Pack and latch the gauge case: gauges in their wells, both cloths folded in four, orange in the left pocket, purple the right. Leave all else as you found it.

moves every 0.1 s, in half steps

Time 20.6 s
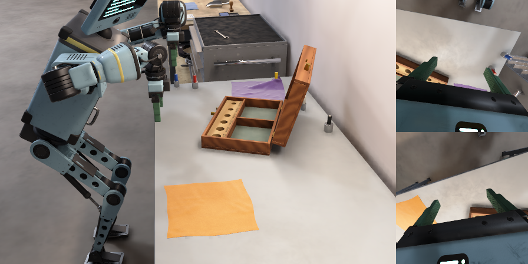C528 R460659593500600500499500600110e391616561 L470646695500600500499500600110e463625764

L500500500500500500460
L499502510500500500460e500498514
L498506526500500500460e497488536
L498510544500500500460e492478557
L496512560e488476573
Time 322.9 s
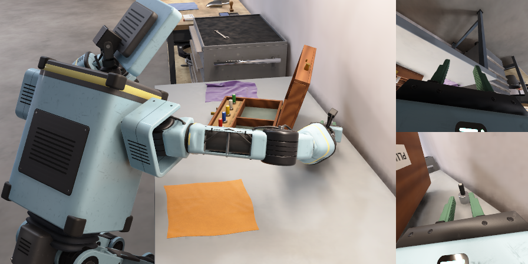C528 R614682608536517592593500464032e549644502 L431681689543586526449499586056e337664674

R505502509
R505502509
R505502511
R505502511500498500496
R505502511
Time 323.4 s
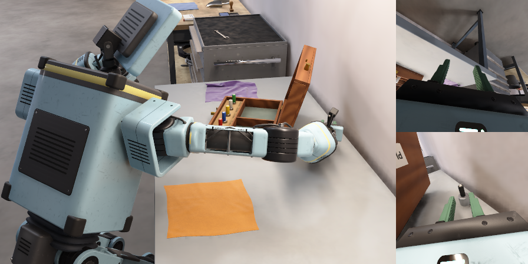C528 R615683611535517592594500465028e549644506 L431681689543586526449499586056e337664674

R505500511
R505500511
R505500509
R503502510
R503502510
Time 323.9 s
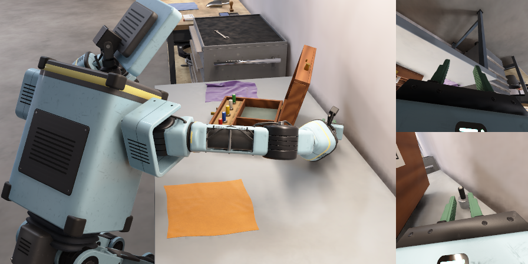C528 R616683614535517592594500465028e550644509 L431681689543586526449499586056e337664674

R505502511
R505500511
R505500511
R505502511
R505502511
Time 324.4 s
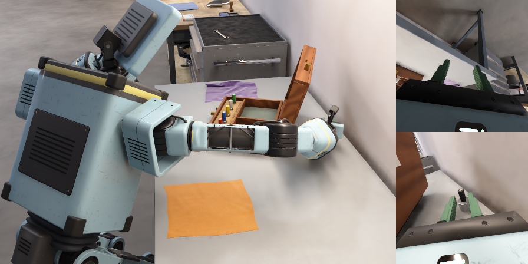C528 R617684617535517592594500465028e551644512 L431681689543586526449499586056e337664674

R505500509
R505500509
R505502511
R504502513
R505500511
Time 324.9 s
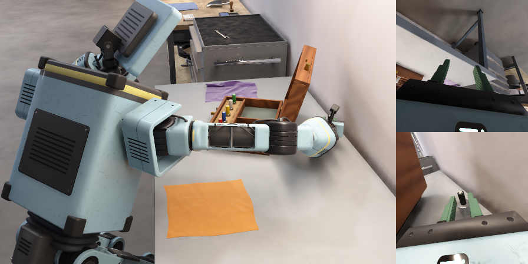C528 R618684619535517592594500465028e551645516 L431681689543586526449499586056e337664674

R505500511
R503500510
R505500511
R505500511
R503502508
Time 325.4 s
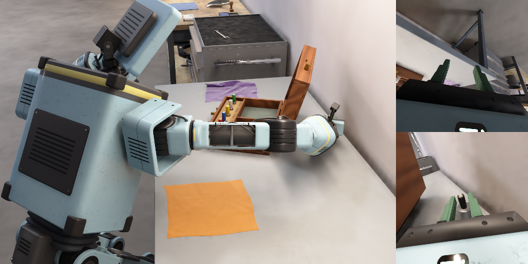C528 R620684622535517592594500465028e552645519 L431681689543586526449499586056e337664674

R503500505
hold
hold
R500500500500500500472
hold
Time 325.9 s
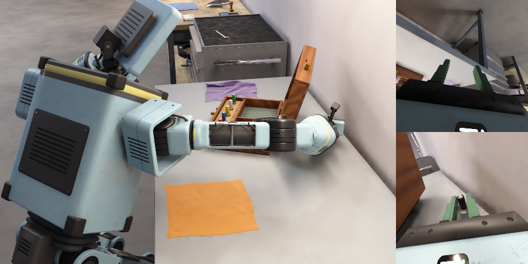C528 R620684623535517592594500465015e552645520 L431681689543586526449499586056e337664674

hold
hold
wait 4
R495490491
R491482479
R487478464
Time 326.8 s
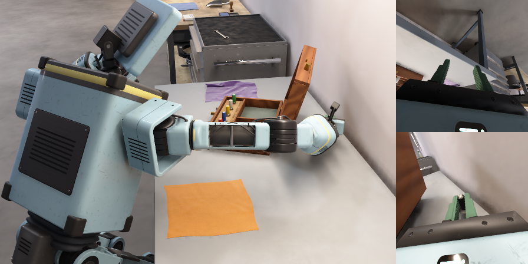C528 R619682621535517592593500465014e551644517 L431681689543586526449499586056e337664674

R480484453e491482446
R478488442e489488438
R476492438
R475496436
R474490438
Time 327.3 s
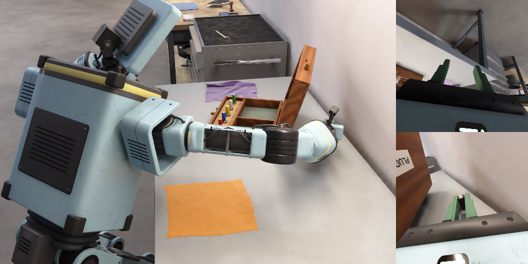C528 R613680605535517592593500464014e548642499 L431681689543586526449499586056e336663673

R474492438
R474494438
R476494438
R476490438
R476488440
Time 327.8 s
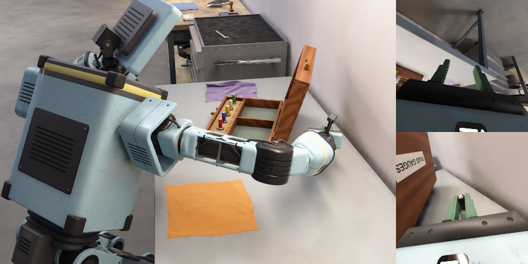C528 R607678588535517592593500465014e540645482 L431681689543586526449499586056e336663673

R476484438
R476482438
R476480438
R476482442
R476484442
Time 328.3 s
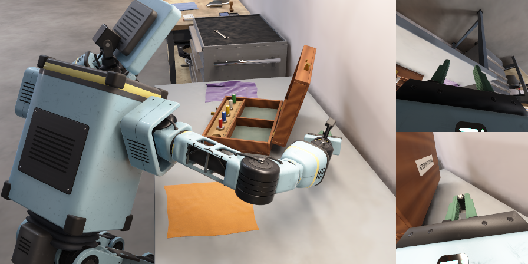C528 R601673571535517592593500464014e528647467 L431681689543586526449499586056e336663673

R479484447
R485486451
R487488466
R491492477
R493496489
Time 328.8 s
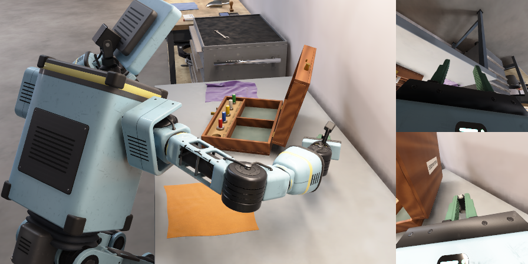C528 R596670560535517592594500465014e520645459 L431681689543586526449499586056e336663673

hold
hold
hold
B499502500
B495506500
B490512500
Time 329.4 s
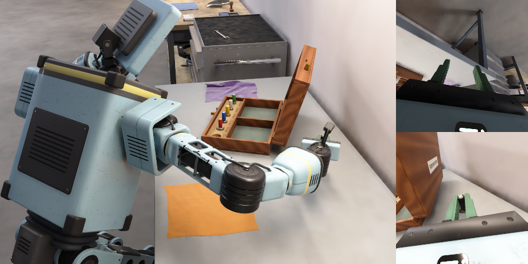C528 R595671560535517592594500465014e519645459 L430681689543587526449499586056e335663673

B485518500
R496496499500500500500 B481523500
B477528500
R498496500 B474531501
B472534501
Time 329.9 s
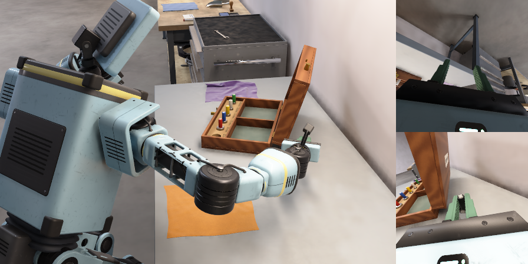C528 R578670559534517592594500465014e502645458 L413681688543586526449499586056e318663672

B471535500
B471535500
B472533500
B473531500
B476528500
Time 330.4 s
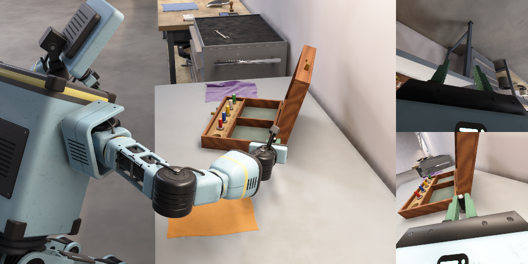C528 R556670557535517592594500465014e478645456 L390681686543586526449499586056e294663670

B480525501
B484520501
B489514500
B494507500
hold
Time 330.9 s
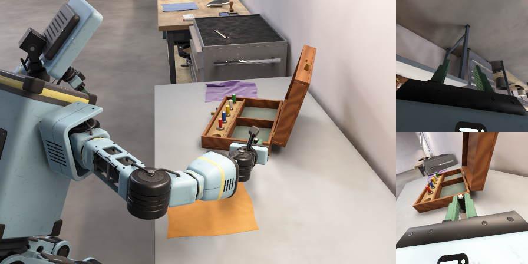C528 R541670556534517592594500465014e466645456 L375681685543586526449500586056e281663669

hold
hold
hold
hold
R491498509
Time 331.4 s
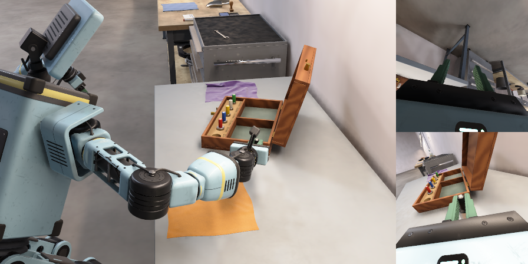C528 R542670556534517592594500465014e466645456 L376681685543586526449499586056e281663669

R483496520500502500500
R475494531
R468492538500504500500
R464492543
R461492547500504500500
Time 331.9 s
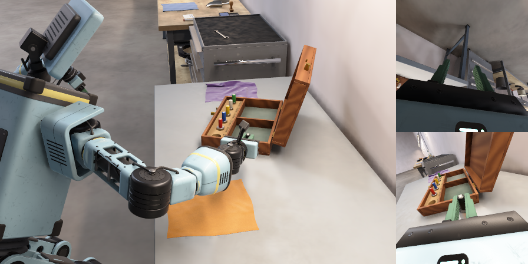C528 R534669565537518591593500463014e466644456 L376681685543586526449499586056e281663669

R461492549
R461492549502504500500
R461492547
R461492547500504500500
R461492547500504500500
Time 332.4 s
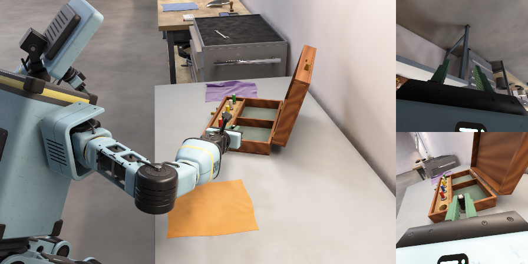C528 R524667578540517590591500459014e470643459 L376681685543586526449499586056e281663669

R459492547500504500500
R459492549500504498500
R461494549
R461492547500504500500
R463494547
